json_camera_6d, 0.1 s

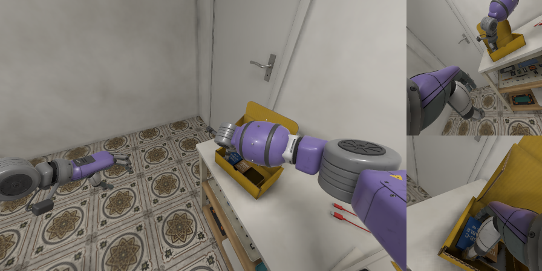R 132 91 677, -8 72 69, 78 -39 49, 79, tips 15 2 125, 21 95 126, 5 96 126, -13 96 121. L -266 132 489, 16 59 79, -61 69 -39, 56, tips 15 -12 125, 21 -82 125, 4 -83 126, -13 -82 122. Base. Camera 1314, 0 -75 -66
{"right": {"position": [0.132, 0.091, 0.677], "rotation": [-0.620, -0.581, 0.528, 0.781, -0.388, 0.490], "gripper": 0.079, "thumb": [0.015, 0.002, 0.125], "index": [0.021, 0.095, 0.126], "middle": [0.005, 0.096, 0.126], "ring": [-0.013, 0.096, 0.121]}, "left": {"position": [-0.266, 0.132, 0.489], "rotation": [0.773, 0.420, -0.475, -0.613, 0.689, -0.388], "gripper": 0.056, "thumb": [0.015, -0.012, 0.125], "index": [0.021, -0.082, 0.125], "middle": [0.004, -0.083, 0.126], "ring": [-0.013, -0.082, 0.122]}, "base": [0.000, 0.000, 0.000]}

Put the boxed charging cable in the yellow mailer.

{"right": {"position": [0.132, 0.094, 0.681], "rotation": [-0.619, -0.583, 0.527, 0.782, -0.388, 0.488], "gripper": 0.064, "thumb": [0.016, 0.023, 0.125], "index": [0.021, 0.084, 0.127], "middle": [0.005, 0.091, 0.126], "ring": [-0.014, 0.093, 0.122]}, "left": {"position": [-0.267, 0.132, 0.489], "rotation": [0.773, 0.420, -0.475, -0.612, 0.689, -0.388], "gripper": 0.056, "thumb": [0.015, -0.012, 0.125], "index": [0.021, -0.082, 0.125], "middle": [0.004, -0.083, 0.126], "ring": [-0.013, -0.083, 0.122]}, "base": [0.000, 0.000, 0.000]}
